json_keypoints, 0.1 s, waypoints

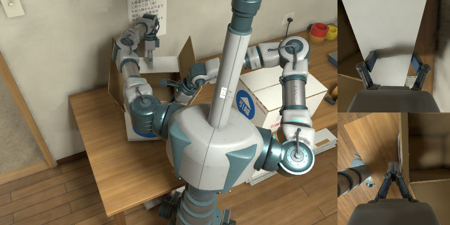R 244 225 319, -10 46 -88, 91 40 10, 0. L 586 458 219, -20 -8 -98, 89 40 -22, 84. Base. Camera -528 -41 1218, 62 22 -75, 35 -93 3
{"right": {"points": [255.9, 170.3, 425.0, 234.5, 221.3, 318.0, 252.7, 229.4, 320.1]}, "left": {"points": [610.4, 467.6, 336.3, 632.4, 479.3, 207.8, 539.5, 437.3, 230.5]}, "base": [0.0, 0.0, 0.000]}

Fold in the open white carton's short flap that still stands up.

{"right": {"points": [316.3, 199.5, 421.2, 295.4, 250.7, 314.2, 313.6, 258.6, 316.3]}, "left": {"points": [610.2, 466.8, 333.6, 631.2, 479.0, 205.4, 540.1, 437.7, 227.4]}, "base": [0.2, 0.2, 0.000]}
